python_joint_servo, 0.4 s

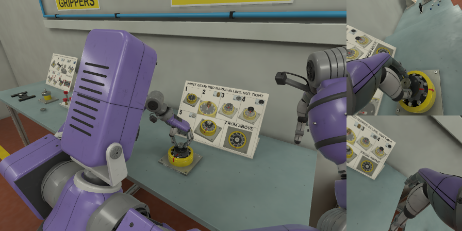R joints 154 61 -74 87 -94 99 -154, 527 -340 1170, 0 0 -100, 100 0 0, 96, tips 15 -12 123, 21 106 124, 4 106 125, -13 107 122. L joints 131 45 -85 106 93 -62 6, 530 61 951, 0 1 -100, -55 83 1, 27, tips 15 -25 124, 24 -67 125, 7 -68 125, -10 -42 57. Torso joints 306. Base. Camera -48 -334 1463, 71 53 -47, 59 -81 -2
right.servo_j([2.689, 1.064, -1.294, 1.527, -1.638, 1.736, -2.693])
right.gripper.move(0.096)
right.move_thumb(0.015, -0.012, 0.123)
right.move_index(0.021, 0.106, 0.124)
right.move_middle(0.004, 0.106, 0.125)
right.move_ring(-0.013, 0.107, 0.122)
left.servo_j([2.281, 0.784, -1.477, 1.853, 1.630, -1.082, 0.108])
left.gripper.move(0.027)
left.move_thumb(0.015, -0.025, 0.124)
left.move_index(0.024, -0.067, 0.125)
left.move_middle(0.007, -0.068, 0.125)
left.move_ring(-0.010, -0.042, 0.057)
torso.move(0.306)
base.move(0.000, 0.000, 0.000)

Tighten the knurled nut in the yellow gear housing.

right.servo_j([2.688, 1.063, -1.289, 1.525, -1.640, 1.739, -2.694])
left.servo_j([2.371, 0.676, -1.554, 2.037, 1.169, -1.421, 1.265])
left.gripper.move(0.026)
left.move_thumb(0.016, -0.027, 0.124)
left.move_index(0.023, -0.067, 0.125)
left.move_ring(-0.010, -0.041, 0.057)
